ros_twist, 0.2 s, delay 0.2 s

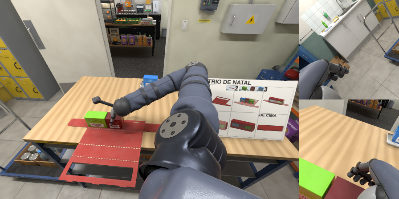R 447 -405 973, 37 17 -91, 40 -92 -1, 79, tips 15 0 124, 21 94 125, 4 94 125, -13 94 122, -27 93 108. L 528 319 1068, 24 0 -97, -97 0 -24, 96, tips 16 13 123, 21 -106 124, 4 -106 125, -13 -107 122, -28 -104 102. Base. Head -66 40. Camera 86 -78 1475, 31 -69 -65, -91 -41 0

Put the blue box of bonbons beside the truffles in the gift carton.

right_twist: {linear: {x: -0.009, y: -0.204, z: 0.115}, angular: {x: -0.07, y: 0.14, z: -0.04}}
right_gripper: {position: 0.079}
right_thumb: {thumb_x: 0.000, thumb_y: 0.000, thumb_z: 0.000}
right_index: {index_x: 0.000, index_y: 0.000, index_z: 0.000}
right_middle: {middle_x: 0.000, middle_y: 0.000, middle_z: 0.000}
right_ring: {ring_x: 0.000, ring_y: 0.000, ring_z: 0.000}
right_little: {little_x: 0.000, little_y: 0.000, little_z: 0.000}
left_twist: {linear: {x: 0.000, y: 0.000, z: 0.000}, angular: {x: 0.00, y: 0.00, z: 0.00}}
left_gripper: {position: 0.096}
left_thumb: {thumb_x: 0.000, thumb_y: 0.000, thumb_z: 0.000}
left_index: {index_x: 0.000, index_y: 0.000, index_z: 0.000}
left_middle: {middle_x: 0.000, middle_y: 0.000, middle_z: 0.000}
left_ring: {ring_x: 0.000, ring_y: 0.000, ring_z: 0.000}
left_little: {little_x: 0.000, little_y: 0.000, little_z: 0.000}
cmd_vel: {linear: {x: 0.000, y: 0.000}, angular: {z: 0.00}}
head: {pan: 0.00, tilt: 0.00}
